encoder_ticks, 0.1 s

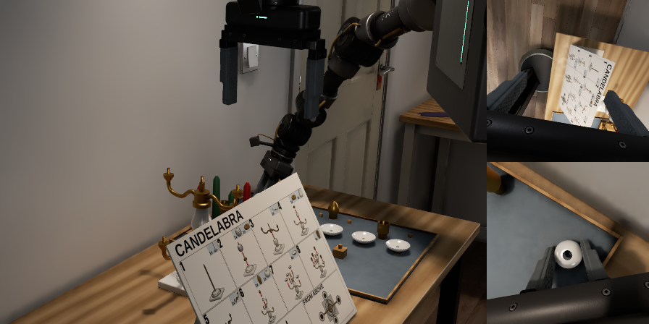R joints 50 60 -120 49 3 21 -90, 455 -648 823, 41 13 -90, 30 -95 0, 36. L joints 138 42 -121 126 -73 30 -130, 419 294 1308, 0 0 -100, 87 -50 0, 110. Torso joints 929. Camera 399 1167 1507, 5 -95 -31, -100 -7 3
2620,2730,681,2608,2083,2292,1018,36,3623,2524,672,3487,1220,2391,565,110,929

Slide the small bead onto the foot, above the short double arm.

2631,2739,677,2624,2077,2286,1014,25,3623,2524,672,3487,1220,2391,565,110,929
